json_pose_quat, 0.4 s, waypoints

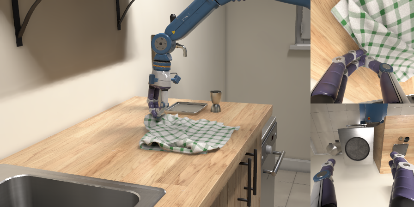R 533 -233 1334, 0 0 -100, 0 100 0, 126, tips 0 -75 146, 12 74 147, -12 74 147. L 658 423 966, 9 11 -99, -85 53 -2, 0, tips 0 3 145, 12 -5 147, -12 3 144. Camera 76 1709 1340, 40 -88 -23, -91 -41 -4
{"right": {"position": [0.533, -0.233, 1.334], "rotation": [0.001, 0.001, -1.000, 0.000], "gripper": 0.126, "thumb": [0.000, -0.075, 0.146], "index": [0.012, 0.074, 0.147], "middle": [-0.012, 0.074, 0.147]}, "left": {"position": [0.658, 0.423, 0.966], "rotation": [0.066, -0.485, 0.872, 0.025], "gripper": 0.000, "thumb": [0.000, 0.003, 0.145], "index": [0.012, -0.005, 0.147], "middle": [-0.012, 0.003, 0.144]}}

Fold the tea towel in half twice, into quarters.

{"right": {"position": [0.532, -0.234, 1.334]}, "left": {"position": [0.632, 0.413, 0.990], "rotation": [0.048, -0.594, 0.803, 0.016], "thumb": [0.000, -0.006, 0.140], "index": [0.012, 0.006, 0.142], "middle": [-0.012, 0.006, 0.142]}}
